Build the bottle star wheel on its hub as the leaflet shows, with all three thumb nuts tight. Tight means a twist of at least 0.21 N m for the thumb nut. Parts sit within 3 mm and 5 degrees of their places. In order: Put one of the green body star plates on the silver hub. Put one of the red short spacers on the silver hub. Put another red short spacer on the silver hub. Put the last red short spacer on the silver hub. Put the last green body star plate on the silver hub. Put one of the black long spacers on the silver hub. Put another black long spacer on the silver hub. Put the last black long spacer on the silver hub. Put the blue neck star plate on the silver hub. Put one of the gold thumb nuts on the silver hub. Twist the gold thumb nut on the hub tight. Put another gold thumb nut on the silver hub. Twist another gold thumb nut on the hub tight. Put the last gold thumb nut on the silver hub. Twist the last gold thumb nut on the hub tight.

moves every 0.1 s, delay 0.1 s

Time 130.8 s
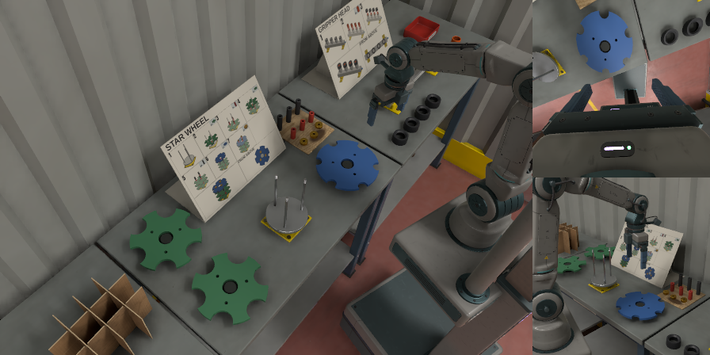C553 R594757504500600500585500553110e651669444

hold
B502500505
B508500519
B517501538
B524501555
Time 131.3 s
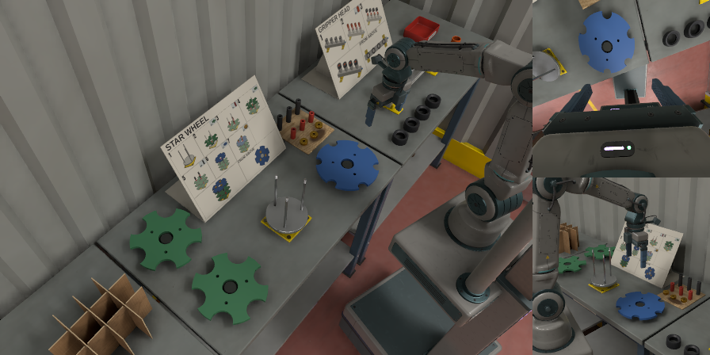C553 R589756503500600500582500557110e649669446

R498501500 B529502564
R499500499 B530502567
B529502564
B524501552
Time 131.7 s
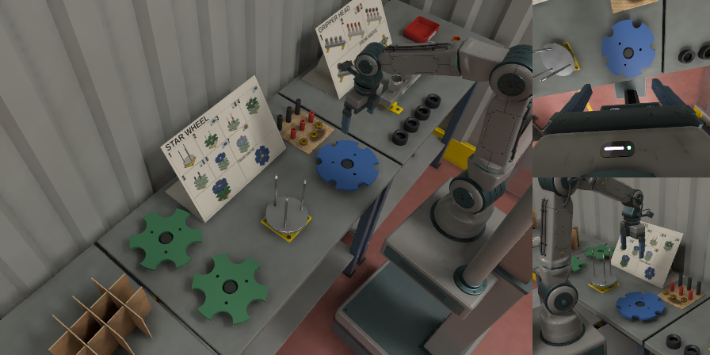C553 R567757496500600500570500572110e637669451

B517501537
B509500519
R502499500
R502500501
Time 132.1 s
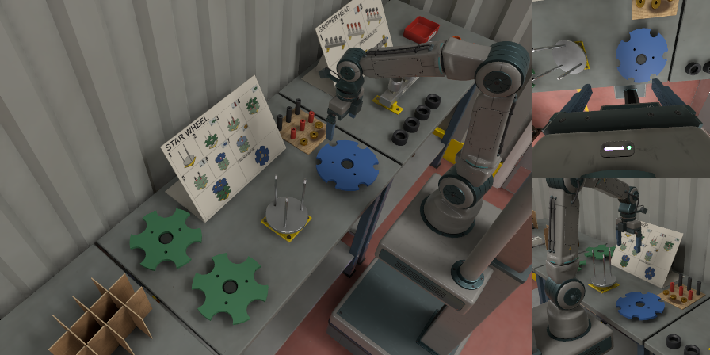C553 R559757493500600500564500577110e632669453

R501500501
hold
hold
hold
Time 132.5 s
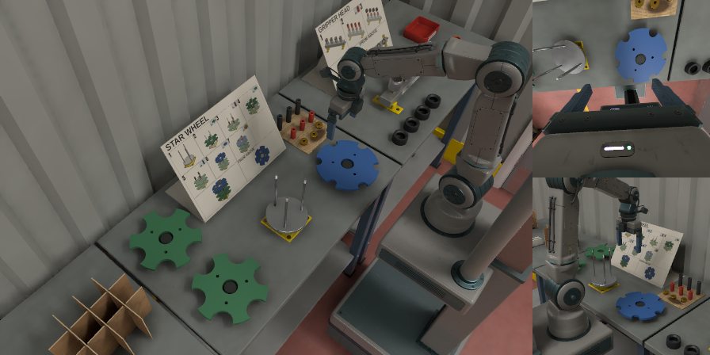C553 R560757493500600500565500576110e632669453

R494504486
R487509470
R481516454
R478522446500500500490
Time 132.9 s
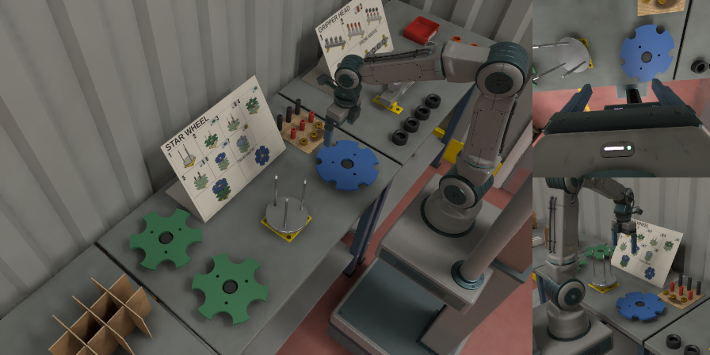C553 R555760482500600500565500576110e631669452

R476526443501498502500
R474527442503495504486
R474527442504492506500
R474527442504490507488
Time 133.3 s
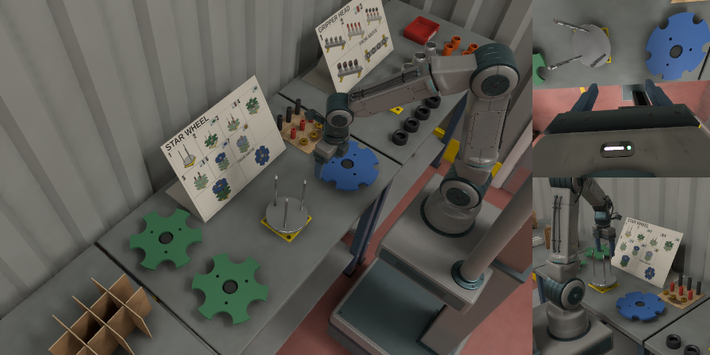C553 R545771458496600504560500580086e624670452

R474528443504489507500
R474528443504488508496
R473528443504486509500
R473528443504486510500
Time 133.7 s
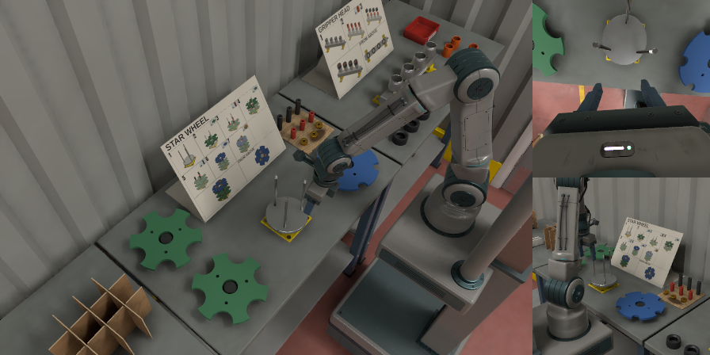C553 R534783434484598508545500589070e612673451

R472528443505486512500
R471528444505487514500
R470528444505488516500
R470528445505489517500
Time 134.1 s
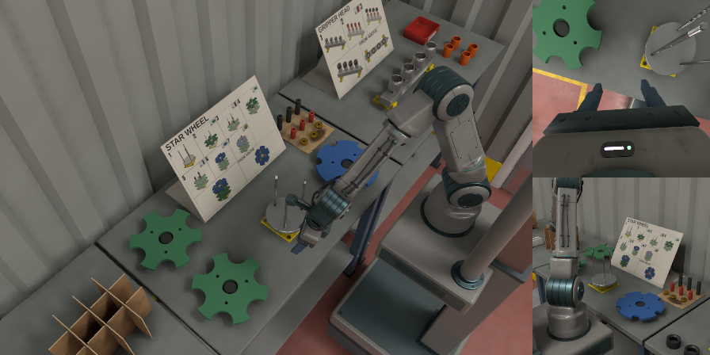C553 R523795411465593510528500596070e597680439

R469529445504490516500e474524450
R470529449503492514500e475527452
R473526462502496509500
R478521475
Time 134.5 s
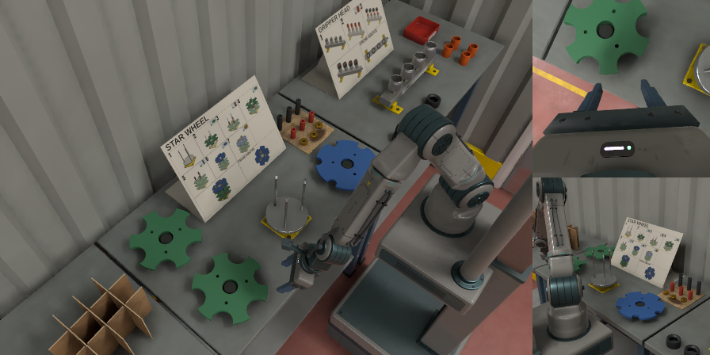C553 R512807389448585509517500598070e587690420

R486512490500500502500
hold
R499498501
hold
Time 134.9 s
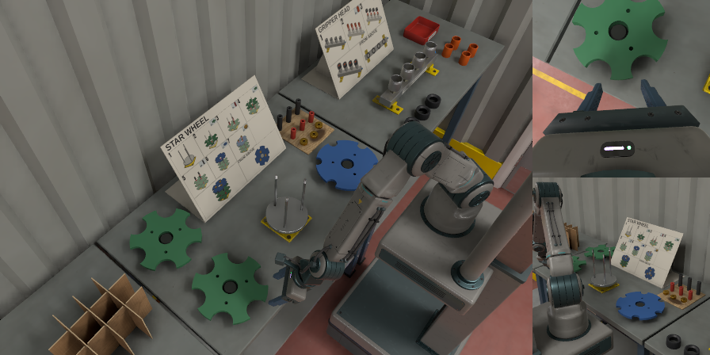C553 R508810387446584509518500598070e584694417

hold
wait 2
R499499501
hold
hold
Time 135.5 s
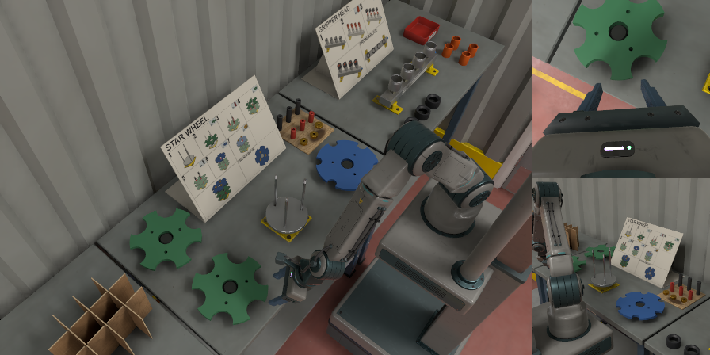C553 R508810387446584509518500598070e584694417

hold
R492509502
R483517504
R480521505
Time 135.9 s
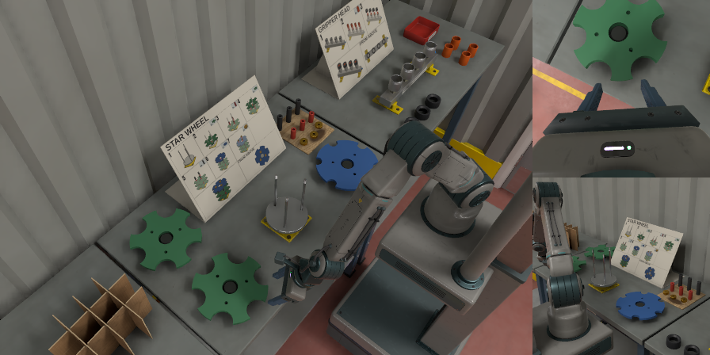C553 R506812387446584509518500598070e581697416

R483518504
R486516504
R488514503
R492508502
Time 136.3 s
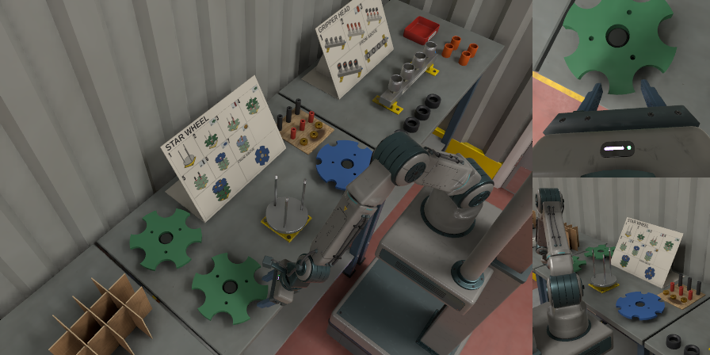C553 R499820389446584509518500598070e576703415

hold
hold
hold
hold
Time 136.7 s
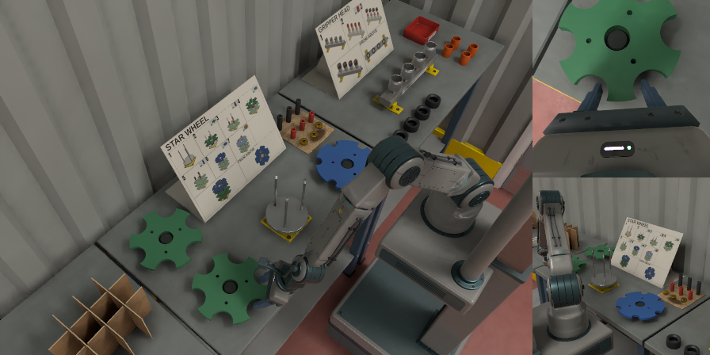C553 R498821389446584509518500598070e575704415

hold
R501500499
hold
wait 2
R500500500500500500460
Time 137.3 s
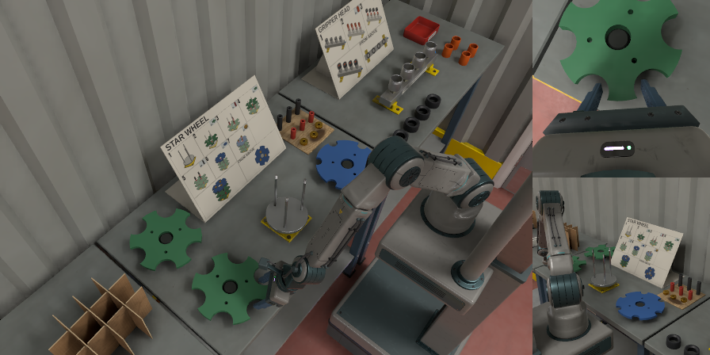C553 R498821389446584509518500598070e575704415

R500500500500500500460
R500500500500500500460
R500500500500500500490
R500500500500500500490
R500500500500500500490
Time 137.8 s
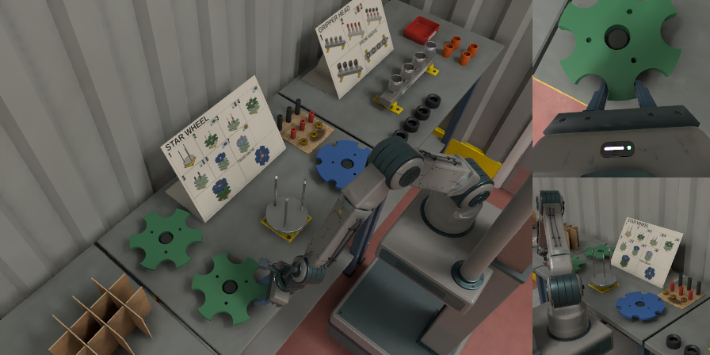C553 R498821389446584510518500598049e575704415

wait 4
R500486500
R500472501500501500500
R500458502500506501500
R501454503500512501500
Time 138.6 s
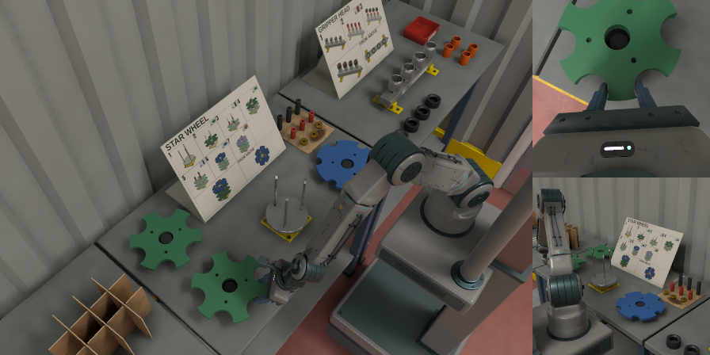C553 R498814389447584510519500598050e578699418

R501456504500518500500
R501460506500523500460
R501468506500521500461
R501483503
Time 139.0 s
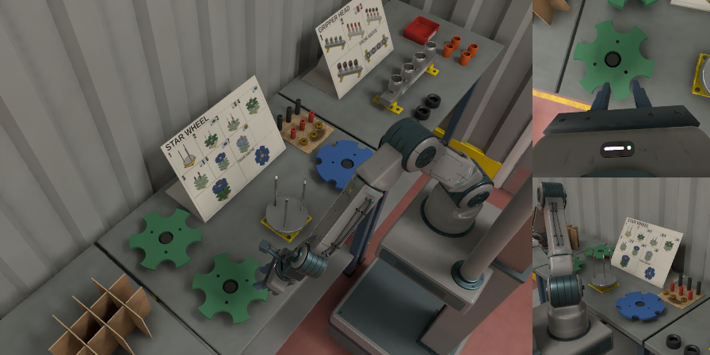C553 R498796391451584524545501589016e583694420

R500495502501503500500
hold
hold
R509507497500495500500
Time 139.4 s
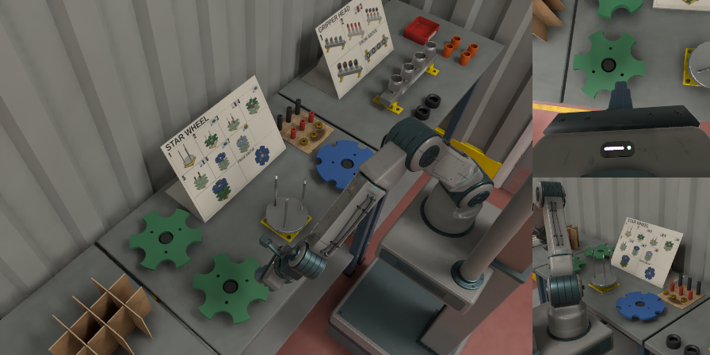C553 R498794391452584527550500587000e583694420

R517516494500489500540
R522524491500483500540
R520529490500479500540
R515530492499482500530
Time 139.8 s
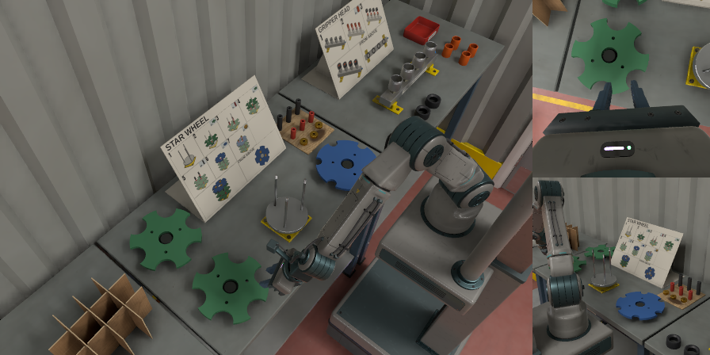C553 R505801389448583519533500594054e586692418

R509526496499487499500
R504516498500493499500
hold
hold
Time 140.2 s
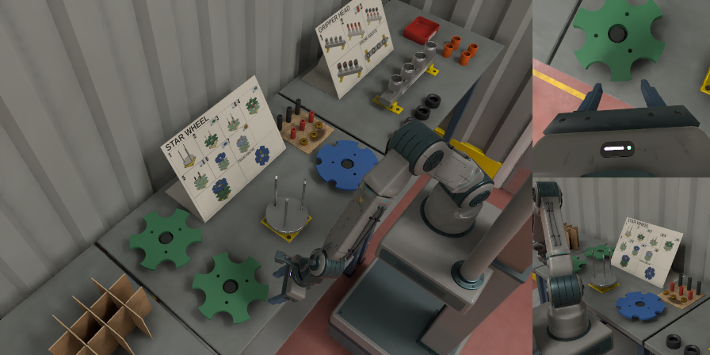C553 R508810387446584510518500598070e585694417

hold
R491509503
R483518504500501501500
R481522505
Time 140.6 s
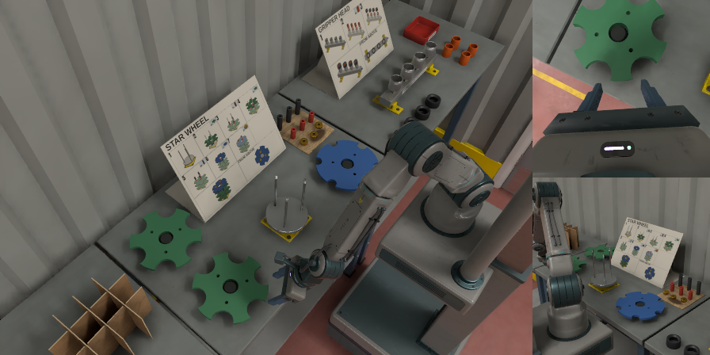C553 R506812388446584510518500598070e582697416

R483518503
R486515503
R487514503
R492509501
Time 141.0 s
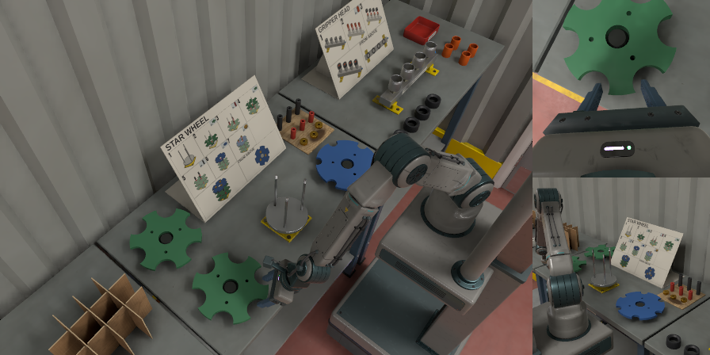C553 R499820389446583510519500598070e576703414

hold
R501499500
hold
R500500500500500500460
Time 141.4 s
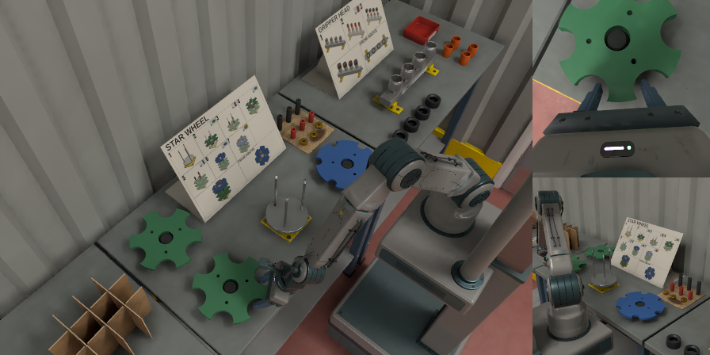C553 R498821389446583510519500598070e576704414

R500500500500500500460
R500500500500500500460
R500500500499500500490
R500500500499500500490
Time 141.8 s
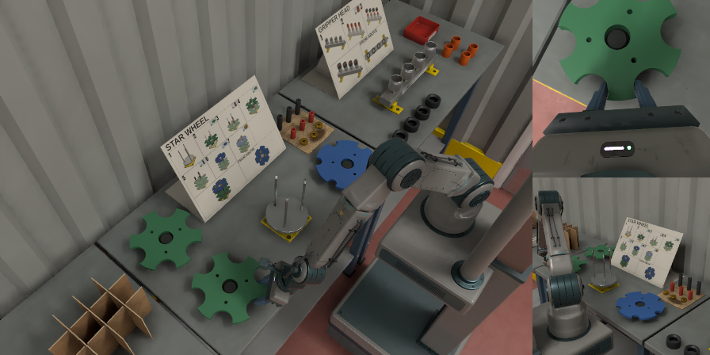C553 R498821389446583510519500598050e576704414

R500500500500500500490
hold
hold
hold
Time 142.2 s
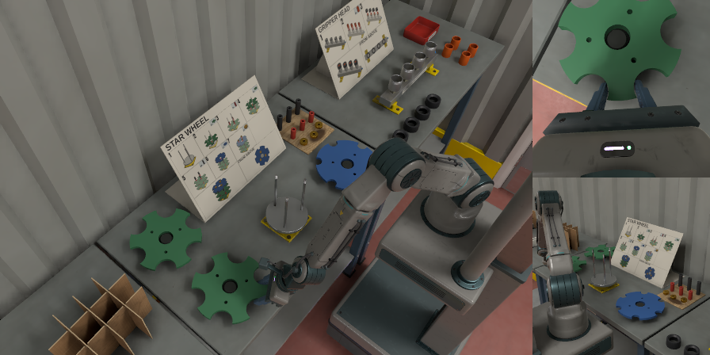C553 R498821389446583510519500598049e576704414

hold
R500486500
R500472500
R500458502500506501500
R501454504500512501500
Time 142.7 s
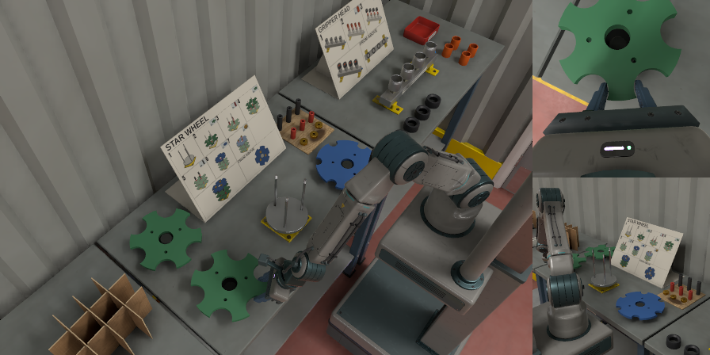C553 R498812389447584512522500598049e579699418

R500454504500518501500
R500457507500522501500
R501461507500524501500
R502464507501524501500
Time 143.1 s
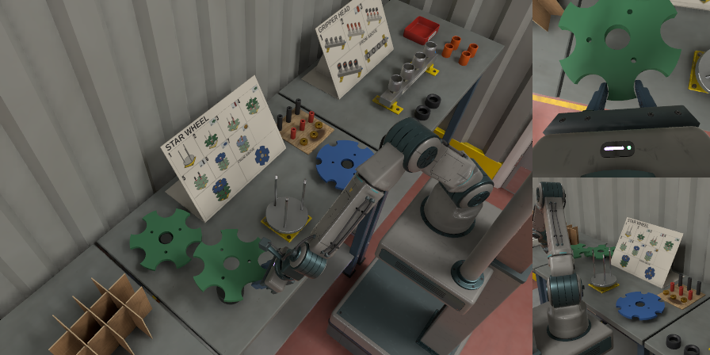C553 R498795392453584526550501587049e583694419

R502467509501524501500
R502469510501524501500
R502471512501524501500
R503473513501523501500
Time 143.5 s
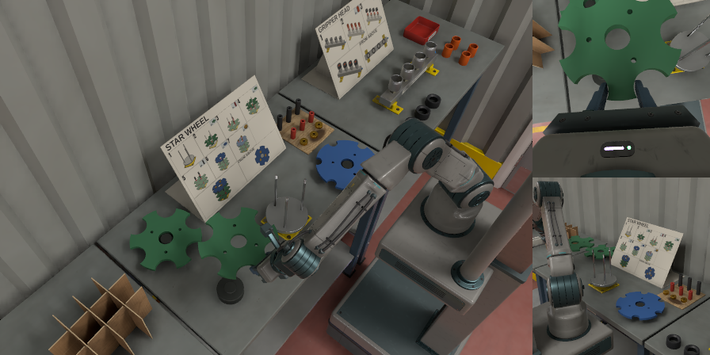C553 R500783395463584540574500568049e584693418

R503474514501523501500e496503500
R504475515501524501500
R503477517501524501500
R504479519501524501500
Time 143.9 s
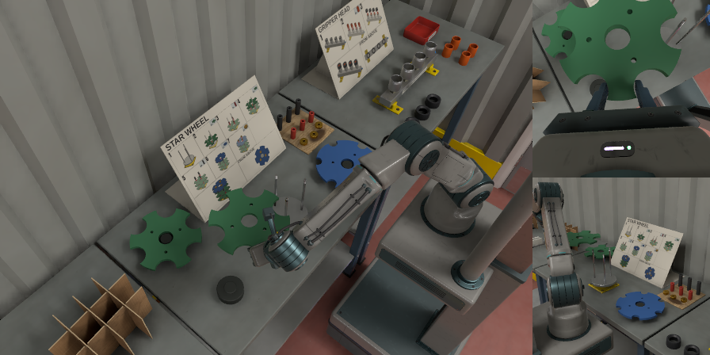C553 R501772402481584551594500534049e583695418

R504481521501524500500
R505483523501523500500
R505486525501523500500
R505489526501524501500
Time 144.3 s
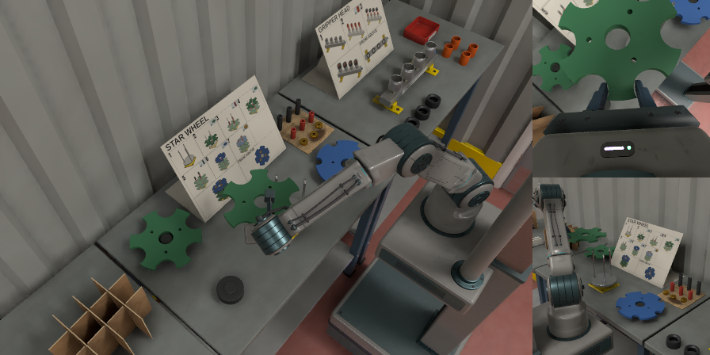C553 R503765411500584555600500500049e580697419

R505493529501524500500
R505496530501523500500
R506500531501523500500
R506505532501524500500
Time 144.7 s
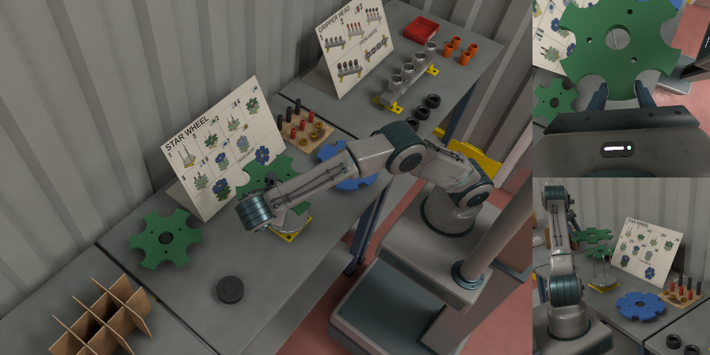C553 R505763423518584552594501466049e576699423

R505512535501524500500
R505517535500522499500
R504521528501516499500
R503522519501510499500
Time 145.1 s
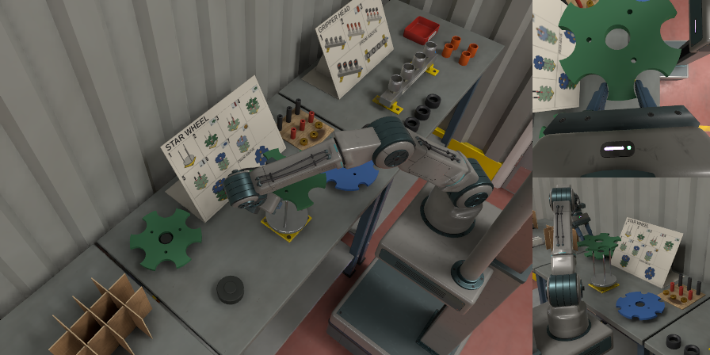C553 R507770437533584543579500439049e571702429

R502515509501505500500
R501505504501502500500
hold
hold
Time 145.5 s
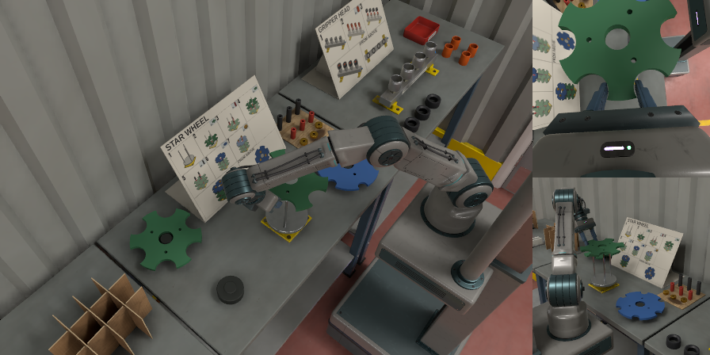C553 R507774439535584542576501435049e570703430

hold
hold
R500504499500500499500
R500508498
R500509499
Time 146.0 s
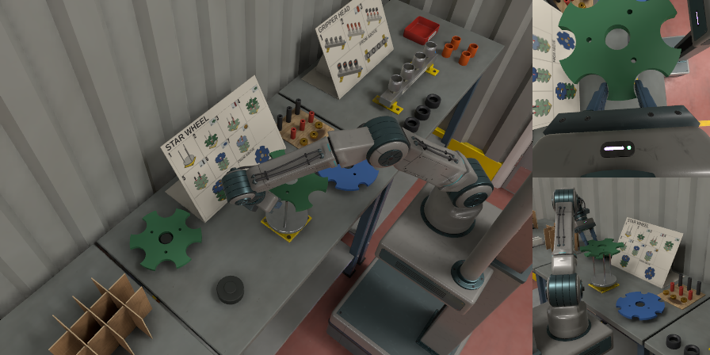C553 R507775439536584542576500435049e570704430

R500506500
R501505500
R500507500
R500516500
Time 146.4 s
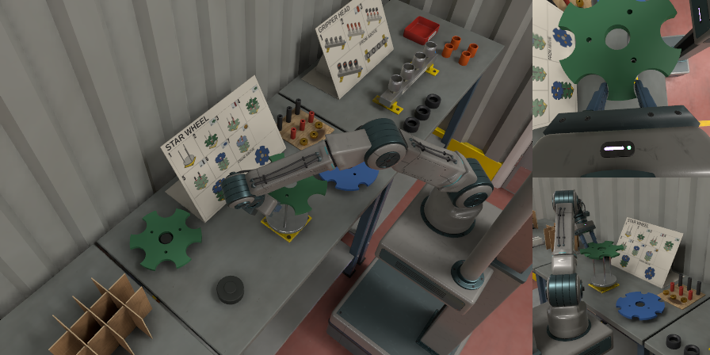C553 R507779438536584542576500435049e569705430

R500525500
R501532500e492511502
R501535500
R500536500
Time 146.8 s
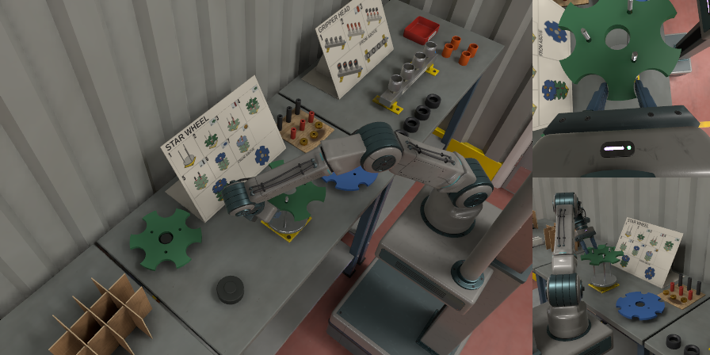C553 R507790438536583542576500435049e566709430

R500536500
R500535500
R501535500
R501535500
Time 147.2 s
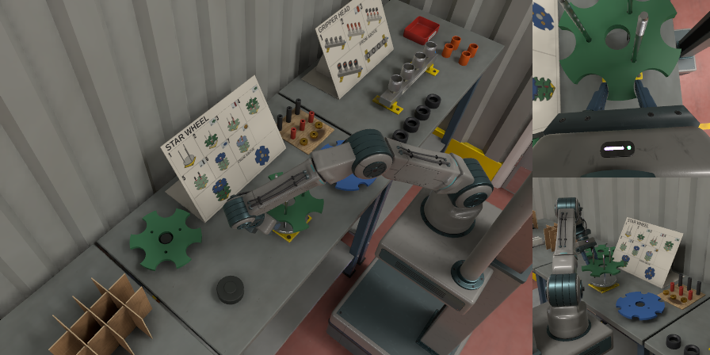C553 R507805438536584542576500435049e562716429

R500533500
R500525500
R501515500
R501506500
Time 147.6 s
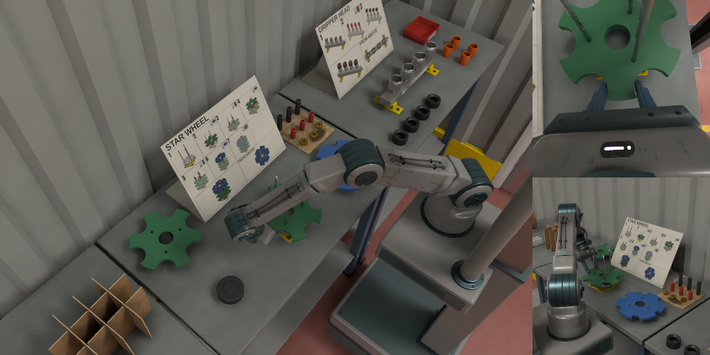C553 R507818438536583542576500435049e559722428

hold
R500500500
hold
R500501500500500500521
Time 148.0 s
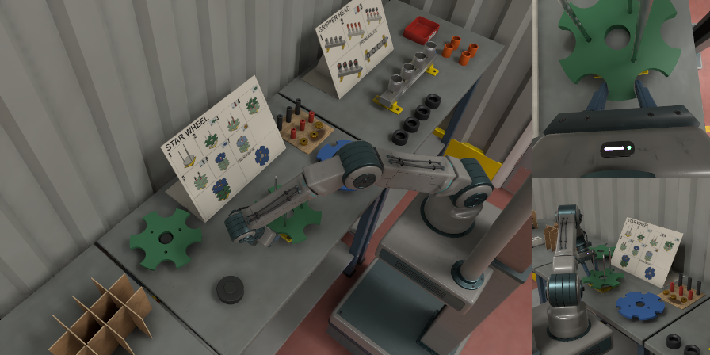C553 R507819438536583542576500435049e559722428

hold
hold
hold
R499498499
R495490494
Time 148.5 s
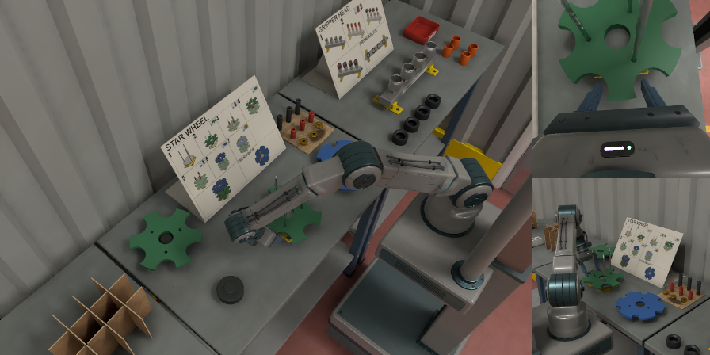C553 R507819438536583542576500435070e559722428

R490480489
R490470488
R493462492
R495450497
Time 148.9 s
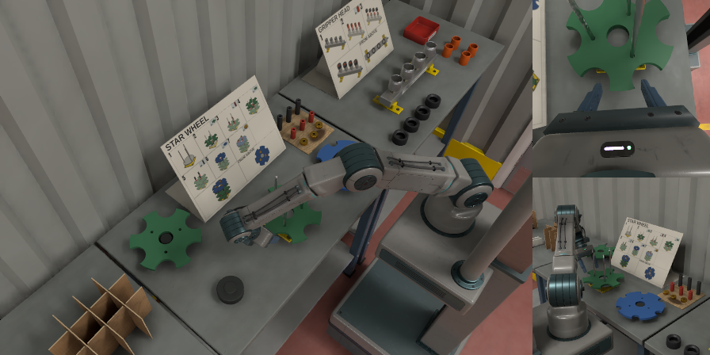C553 R503810434536583542576500435070e560720426

R496440501500500500496
R499437508e513475510
R503441518500500500489
R508451534500498500500
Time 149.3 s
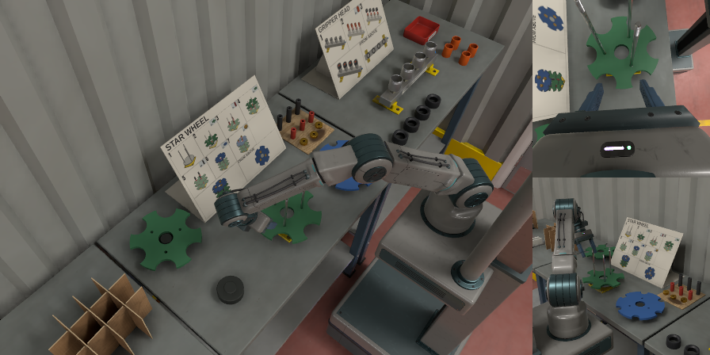C553 R502786436535584542576500436060e565710430

R512462546500496499493
R516476556501495499500
R518488561501494499493
R520498563501494499500
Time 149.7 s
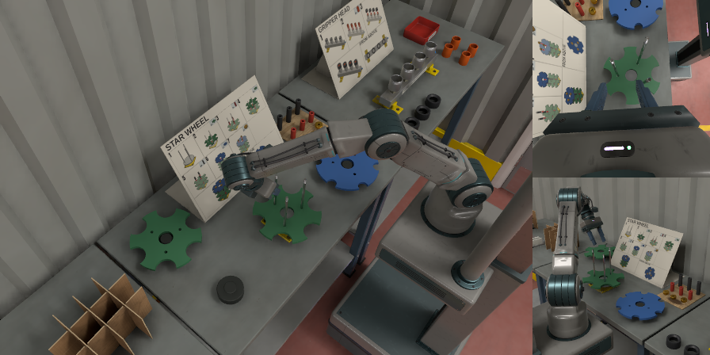C553 R507772456533583544580500440046e573698439

R520504563501493499497
R519510562501492500500
R519513561501492500500
R520516561501492500500
